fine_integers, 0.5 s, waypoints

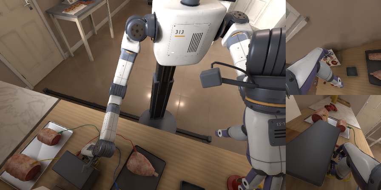R 488 -519 46, 24 -14 -96, -55 -84 -1, 9, tips 16 28 107, 18 61 108, 7 44 64, -11 43 57, -22 41 52. L 623 -51 540, 0 0 -100, -100 0 0, 96, tips 15 12 123, 21 -106 124, 4 -106 125, -13 -107 122, -28 -104 102. Base. Camera 669 -250 848, -61 6 -79, 8 100 1
48832,-51942,4609,29179,-8775,4128,916,1589,2837,10654,1835,6057,10846,653,4450,6406,-1050,4285,5657,-2198,4120,5167,62299,-5053,54035,22211,-22215,0,9600,1504,1197,12309,2111,-10564,12424,399,-10617,12531,-1256,-10692,12153,-2816,-10435,10223,0,0,0

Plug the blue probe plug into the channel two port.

42509,-49884,8540,29001,-8408,4936,1091,1689,2837,10654,1735,6457,10846,653,4412,7298,-1040,4112,6356,-2201,4009,5756,62293,-5055,54034,22207,-22219,1,9600,1504,1197,12309,2111,-10564,12424,399,-10617,12530,-1256,-10692,12153,-2816,-10435,10223,1,2,1
